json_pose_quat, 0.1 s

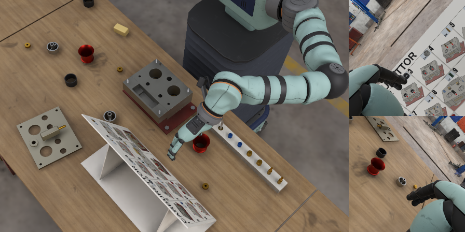R 332 -387 988, -2 0 -100, 100 0 -2, 81, tips 13 -10 103, 18 89 104, 3 89 105. L 616 305 1091, 0 0 -100, -100 4 0, 81, tips 13 10 103, 18 -89 104, 3 -90 105. Base. Camera 1048 630 2143, -38 -33 -86, -73 68 6
{"right": {"position": [0.332, -0.387, 0.988], "rotation": [0.008, -0.706, -0.708, 0.007], "gripper": 0.081, "thumb": [0.013, -0.010, 0.103], "index": [0.018, 0.089, 0.104], "middle": [0.003, 0.089, 0.105]}, "left": {"position": [0.616, 0.305, 1.091], "rotation": [0.002, 0.692, -0.722, 0.000], "gripper": 0.081, "thumb": [0.013, 0.010, 0.103], "index": [0.018, -0.089, 0.104], "middle": [0.003, -0.090, 0.105]}, "base": [0.000, 0.000, 0.000]}

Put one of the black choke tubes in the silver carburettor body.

{"right": {"position": [0.333, -0.389, 0.985], "rotation": [0.009, -0.711, -0.703, 0.008], "thumb": [0.013, -0.008, 0.104], "index": [0.018, 0.086, 0.105], "middle": [0.003, 0.086, 0.105]}}
